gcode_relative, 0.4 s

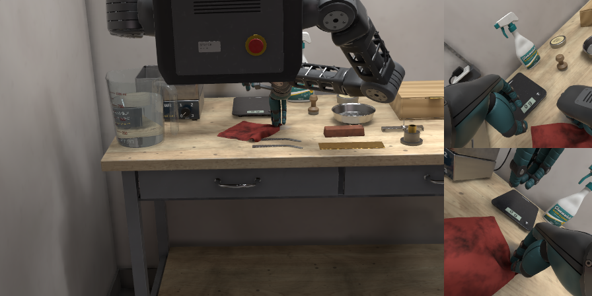R 537 -118 927, -1 0 -100, 100 6 0, 0, tips 14 38 124, 21 49 125, 4 49 125, -13 47 122. L 598 -32 1041, 0 0 -100, -97 25 0, 28, tips 15 -25 124, 21 -68 125, 4 -68 125, -12 -69 122. Base. Camera -1494 -73 1622, 93 6 -36, 5 -100 -4

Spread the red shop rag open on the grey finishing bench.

T2 G91 G1 X-0.6 Y1.1 Z-0.9 A0.5 B0.1 C-0.5 S28.7
